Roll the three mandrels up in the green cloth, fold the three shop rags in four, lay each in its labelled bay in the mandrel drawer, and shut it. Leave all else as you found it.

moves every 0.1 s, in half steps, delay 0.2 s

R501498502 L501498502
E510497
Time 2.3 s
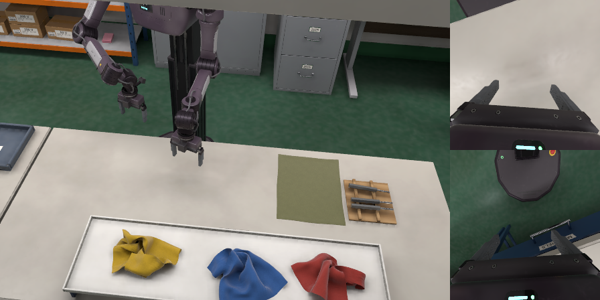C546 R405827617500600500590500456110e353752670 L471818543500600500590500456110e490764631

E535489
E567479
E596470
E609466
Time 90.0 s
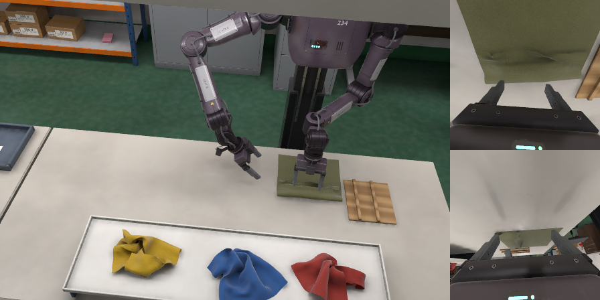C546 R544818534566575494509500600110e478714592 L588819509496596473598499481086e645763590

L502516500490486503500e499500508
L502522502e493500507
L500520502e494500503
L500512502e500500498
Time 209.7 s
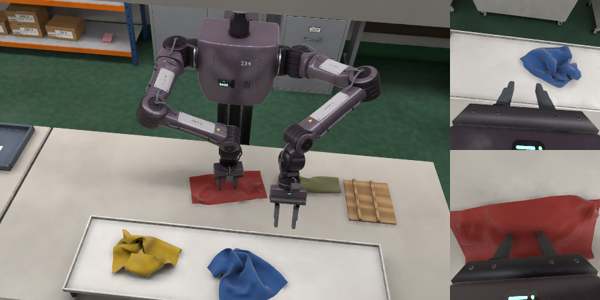C546 R511830516500600500401500488047e445729516 L555783439495582443400499509045e615698519

hold
hold
R498504502500500500495
R498504504
hold
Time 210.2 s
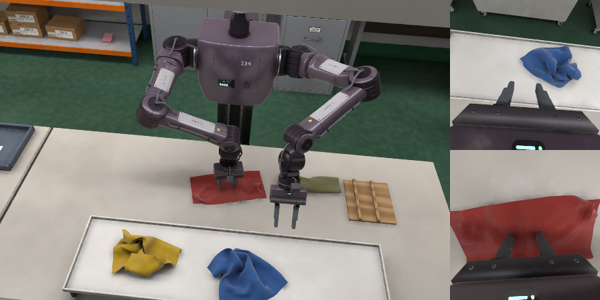C546 R512830517500600500401500488042e446729516 L555783439495582443400499509045e615698519

hold
R498504504500500500495
hold
hold
R496504502500500500494
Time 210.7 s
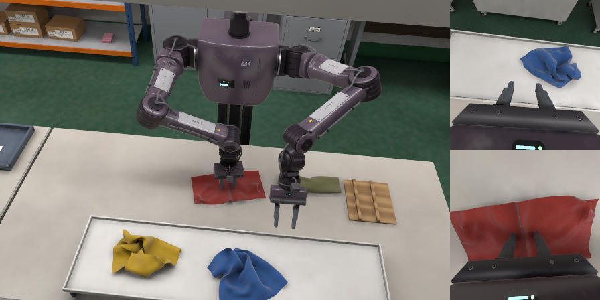C546 R512830517500600500401500488038e446729516 L555783439495582443400499509045e615698519

hold
hold
hold
R496504502500500500495
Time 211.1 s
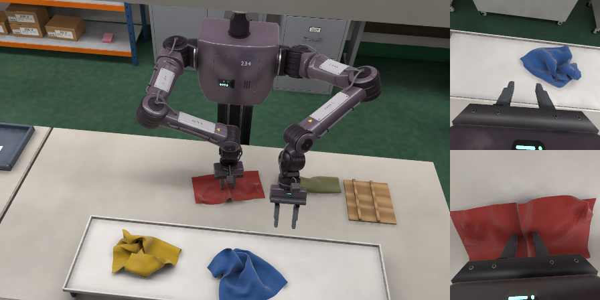C546 R512830517500600500401500488032e446729516 L555783439495582443400499509045e615698519

hold
hold
hold
R498504502500500500495
hold
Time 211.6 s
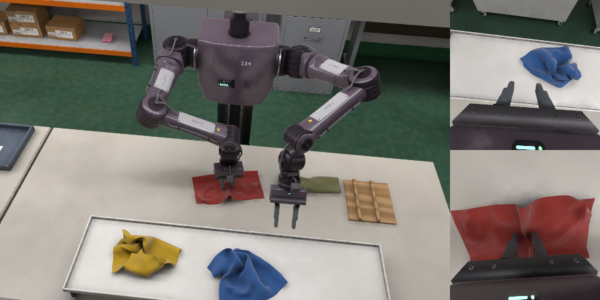C546 R512830517500600500401500488028e445729516 L555783439495582443400499509045e615698519

hold
hold
R496504502500500500494
hold
hold
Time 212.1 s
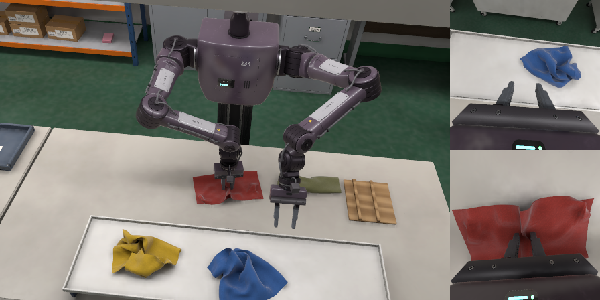C546 R512830517500600500401500488018e445729516 L555783439495582443400499509045e615698519

hold
R496504502500502502494
hold
R498504502500500500500
hold
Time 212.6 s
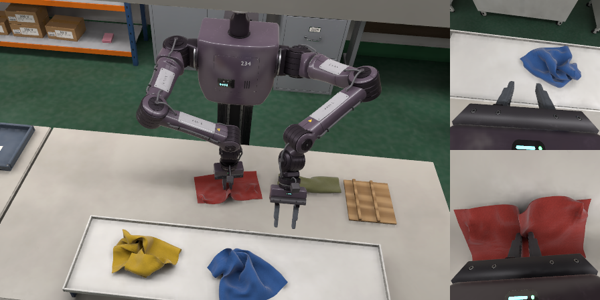C546 R512830517500600500401500488013e446729516 L555783439495582443400499509045e615698519

R496504502500500500496
R496504502500500500504
hold
hold
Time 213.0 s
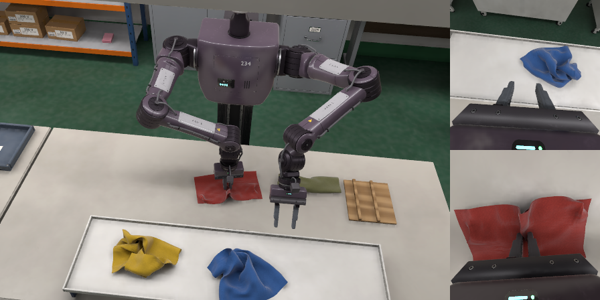C546 R512830517500600500401500488010e446729516 L555783439495582443400499509045e615698519

R496504504500500500492
hold
hold
hold
hold
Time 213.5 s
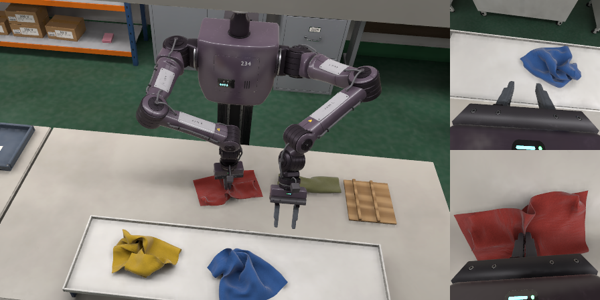C546 R512830517500600500401500488003e446729516 L555783439495582443400499509045e615698519

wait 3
R496498502
R496490502
R498478502
R498468502
R498466502
R498466502
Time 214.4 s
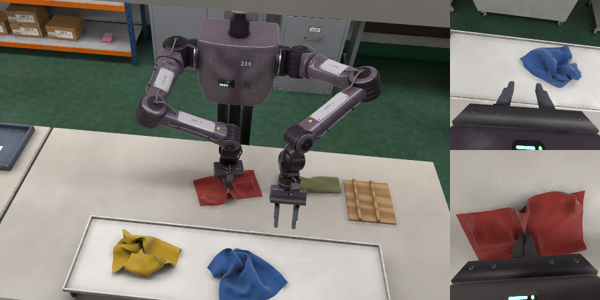C546 R511827517500600500401500488003e445727516 L555783438495582443400499509045e615698519

R500466500
R500466502
R500464502e504464498
R502464502e508452497 Le496502496
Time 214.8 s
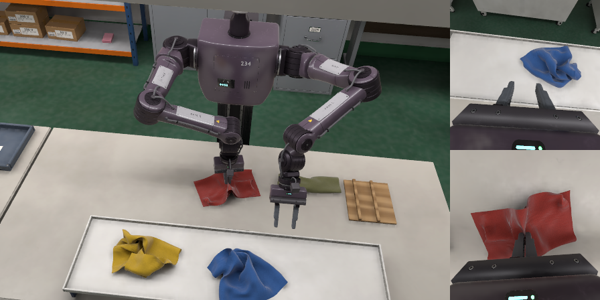C546 R512819517500600500401500488003e444723516 L555783438495582443400499509045e615698519

R502466504e506462499
R503468506e504476502
R504468504e508470501
R506470503e512462501
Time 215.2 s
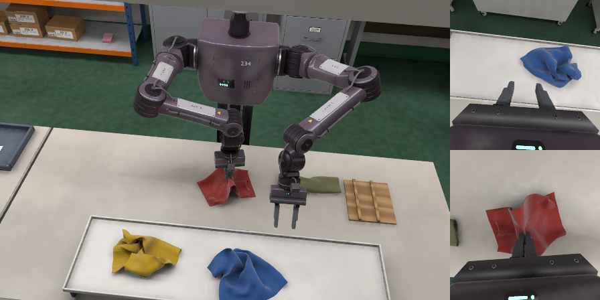C546 R512812517500600500401500488003e445714516 L555782438495582443400499509045e615699519

R508468501e510466501
R508470503e506478503
R508468503e511470505
R510468503e515460505
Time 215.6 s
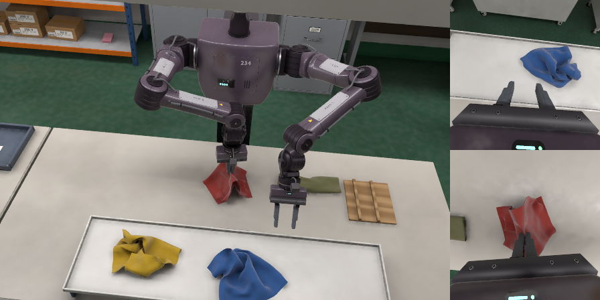C546 R514805517500600500401500488003e447707516 L555783439495582443400499509045e615698519

R510468503e513466505
R509470505
R507470505
R506470503e507472507
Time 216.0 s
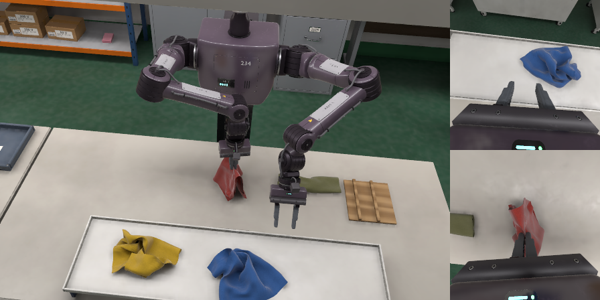C546 R517799517500600500401500488003e449700517 L555783439495582443400499509045e615698519

R507476505e511468509
R505482506e509476507
Re504488504
hold
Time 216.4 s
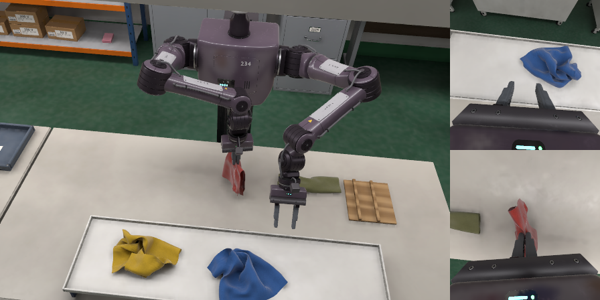C546 R518793518500600500401500488003e451694519 L555783439495582443400499509045e615698519

hold
hold
R498498502
hold
